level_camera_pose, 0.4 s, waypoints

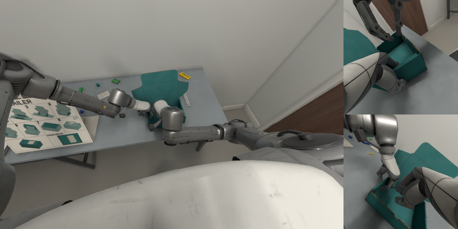R -72 558 348, -9 98 18, -41 -20 89, 13, tips 16 36 134, 25 66 135, 7 65 136, -11 63 131. L -158 654 392, 1 100 0, -97 1 -23, 4, tips 18 -44 132, 26 -63 135, 6 -64 134, -11 -65 130. Base. Head -13 58. Camera 683, 0 85 53, 100 0 0
R482639337491598518459480589013t500500500i500500500m500500500r500500500 L460663348501600500403501477004t500500500i500500500m500500500r500500500 B500500500 E500500

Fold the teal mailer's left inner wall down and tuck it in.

R470644334492598519464480591000t501507501i500492500m500492500r500493500 L460664348500600500403500477000t492475487i496517492m500504498r500502499
